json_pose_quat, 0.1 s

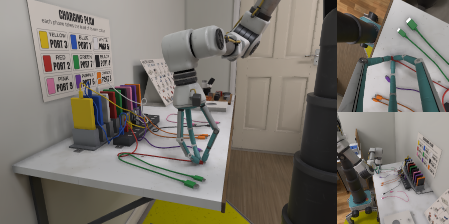R 306 19 16, -17 0 -98, 98 -7 -17, 8, tips 0 -13 200, 10 3 200, -7 4 200. Base. Camera 214 562 286, 30 -92 -25, -95 -30 -2
{"arm": {"position": [0.306, 0.019, 0.016], "rotation": [0.060, -0.728, -0.680, 0.064], "gripper": 0.008, "thumb": [0.000, -0.013, 0.200], "index": [0.010, 0.003, 0.200], "middle": [-0.007, 0.004, 0.200]}, "base": [0.000, 0.000, 0.000]}

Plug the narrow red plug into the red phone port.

{"arm": {"position": [0.306, 0.020, 0.016], "rotation": [0.061, -0.728, -0.680, 0.063], "gripper": 0.015, "index": [-0.009, 0.007, 0.194], "middle": [0.017, 0.003, 0.192]}}
